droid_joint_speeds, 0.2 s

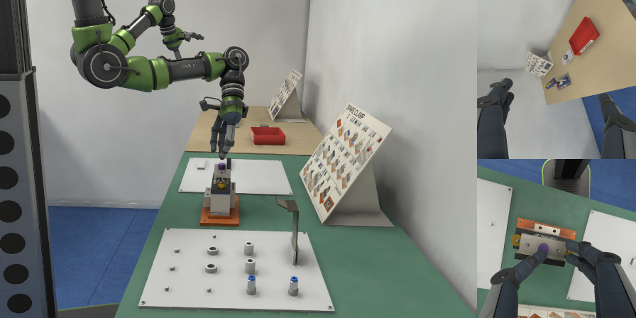R joints -13 2 94 -34 -109 -93, 431 -183 969, -19 10 -98, -6 99 11, 27, tips 0 -23 146, 12 22 147, -12 21 147. L joints 35 -4 130 0 -106 0, 469 491 1189, 71 50 -50, -41 -28 -87, 126, tips 0 75 145, 12 -74 147, -12 -74 147. Torso joints 825. Base. Camera 160 -1296 1282, 27 92 -28, 96 -27 4

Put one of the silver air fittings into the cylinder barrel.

[0.01, 0.01, -0.01, 0.00, 0.01, 0.00, 0.78, 0.000, 0.000, 0.000, 0.000, 0.000, 0.000, 0.000, 0.000, 0.000, 0.00, 0.00, 0.00, 0.00, 0.00, 0.00, 0.00, 0.000, 0.000, 0.000, 0.000, 0.000, 0.000, 0.000, 0.000, 0.000, 0.000, 0.000, 0.000, 0.00]
